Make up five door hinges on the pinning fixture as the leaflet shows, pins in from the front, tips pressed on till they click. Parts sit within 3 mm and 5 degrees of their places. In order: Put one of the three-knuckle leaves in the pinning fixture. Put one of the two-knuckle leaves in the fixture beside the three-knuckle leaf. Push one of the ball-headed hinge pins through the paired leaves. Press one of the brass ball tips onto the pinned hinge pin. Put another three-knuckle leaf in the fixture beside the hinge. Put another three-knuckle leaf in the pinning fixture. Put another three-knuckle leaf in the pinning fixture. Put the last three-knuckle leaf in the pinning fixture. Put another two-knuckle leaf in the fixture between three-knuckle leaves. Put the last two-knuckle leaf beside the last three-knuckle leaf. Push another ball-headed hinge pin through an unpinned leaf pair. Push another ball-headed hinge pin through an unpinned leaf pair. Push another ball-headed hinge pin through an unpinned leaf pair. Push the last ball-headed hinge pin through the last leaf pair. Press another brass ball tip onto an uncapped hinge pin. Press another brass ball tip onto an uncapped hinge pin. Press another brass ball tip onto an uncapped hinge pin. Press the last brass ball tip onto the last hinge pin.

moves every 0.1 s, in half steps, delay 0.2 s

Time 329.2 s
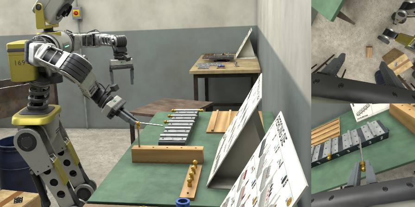C513 R475612660580558481473507404013e434550605 L455593781500600500403500474088e415538842

R493528527490490496500e511536525
R496516513e503522511
Re500508503
R500500500500500500500
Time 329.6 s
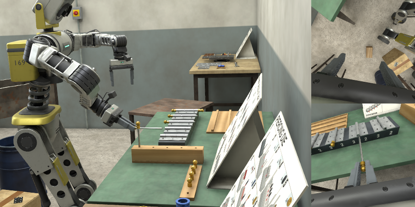C513 R474619666583553483480500402013e437558611 L455593781500600500403500474088e415539842

hold
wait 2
R504498501499500499500
R507498501
R507500499
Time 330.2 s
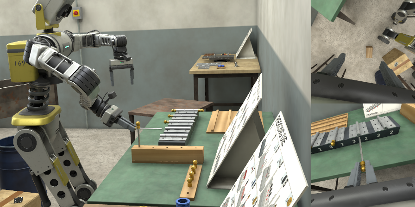C513 R474618666583553483480500402013e437558611 L455593781500600500403500474088e415539842

R508500497
R510500496
R511500497
R511500497
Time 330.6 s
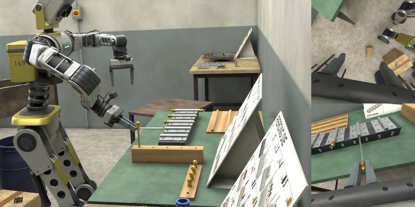C513 R476618666583553483480499402013e437558611 L455593781500600500403500474088e415539842

R510500499
R510498499
R510498499
R510500499
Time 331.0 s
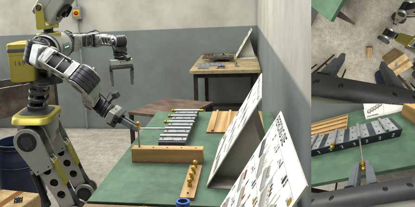C513 R478618666583553483480499402013e437557611 L455593781500600500403500474088e415539842

R510500499
R511500497
R511500497
R510500499
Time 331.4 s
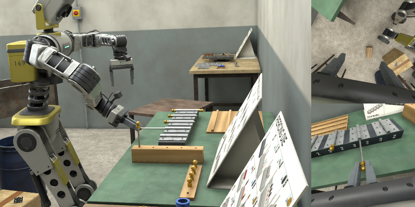C513 R480618665583553483480499402013e437556611 L455593781500600500403500474088e415539842

R511500497
R513500499
R513500499
R511500500
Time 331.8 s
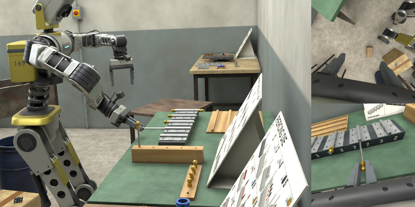C513 R483618664583553483480499402013e437555610 L455593781500600500403500474088e415539842

R510500499
R511500497
R511500497
R511500497
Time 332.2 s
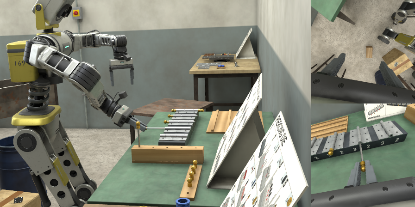C513 R485618664583553483480499402013e437555610 L455593781500600500403500474088e415539842

R511500497
R511500497
R511500497
R511500497
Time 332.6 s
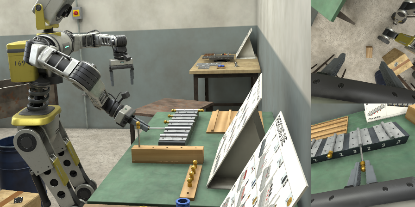C513 R488618664583553483480499402013e438554610 L455593781500600500403500474088e415539842

R511500497
R511498497
R510498499
R510500499
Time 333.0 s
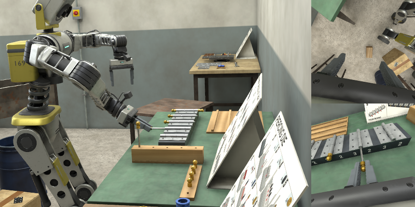C513 R490618663583553483480499402013e438554610 L455593781500600500403500474088e415539842

R510500499
R513500499
R513500499
R511500500
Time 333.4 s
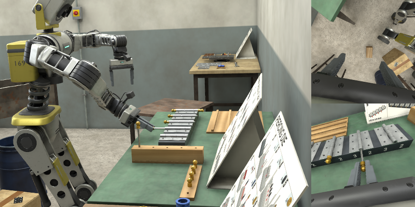C513 R493618663583553483480499402013e438553610 L455593781500600500403500474088e415539842

R510500499e503492503
R511500497e503492503
R511500497e503496500
R508500497e501498499
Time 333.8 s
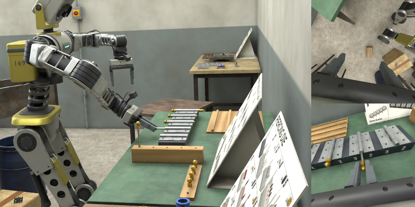C513 R496618662583553483480499402013e439552611 L455593781500600500403500474088e415538842

R508500497
R511500497
R511500497
R511500497
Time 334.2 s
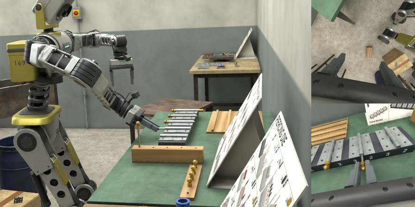C513 R498618662583553483480499402013e439552611 L455593781500600500403500474088e415539842

R511500497
R513500499
R511500500
R510500499
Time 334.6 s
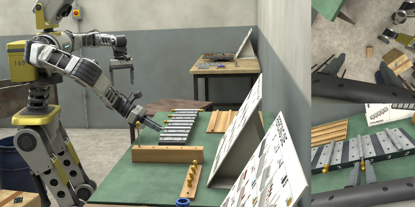C513 R500618661583553483480499402013e439551611 L455593781500600500403500474088e415539842

R508500497
R508500497
R508500497
R507500499
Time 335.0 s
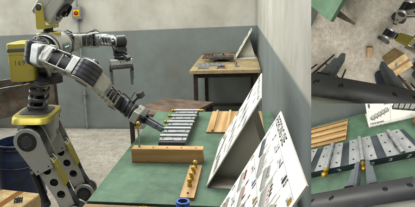C513 R502618661583553483480499402013e440551611 L455593781500600500403500474088e415539842

hold
hold
R500500500501500499514
hold
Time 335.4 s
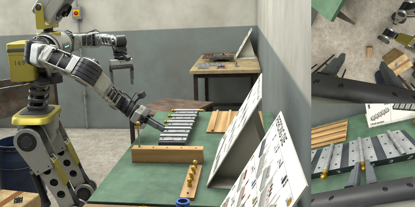C513 R503618660583553483480500402018e440551611 L455593781500600500403500474088e415539842

R497502500500500500500
R499500501
R499500501
hold
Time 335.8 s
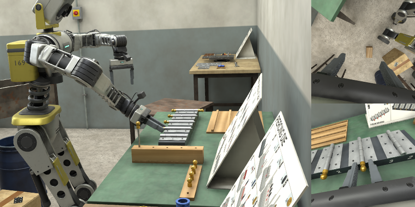C513 R503619660583552483480500402027e439551611 L455593781500600500403500474088e415539842

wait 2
R487482501
R475464500501502501500
R472456492507506504500
R474460480513512510504
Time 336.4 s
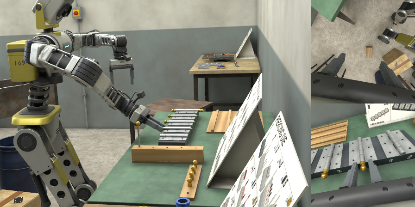C513 R500615661583553483480500402027e438550610 L455593781500600500403500474088e415539842

R480468469518516513500
R486474463523518514500
R487476462523518514500
R488476463521518515500
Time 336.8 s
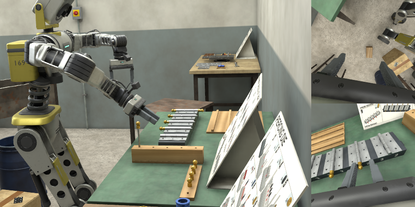C513 R496608656577561482470509405031e431544602 L455593781500600500403500474088e415539842

R488476463521520515500e464472473
R488478463521520515500e464472473
R487478462521518515500
R487478462523518517500
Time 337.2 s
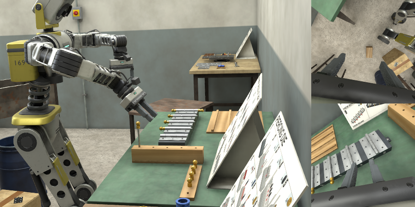C513 R493602647567572482455521413031e423538596 L455593781500600500403500474088e415539842

R488474463524520515500
R488476463523520514504
R488478463521518515500
R488478463521518515500
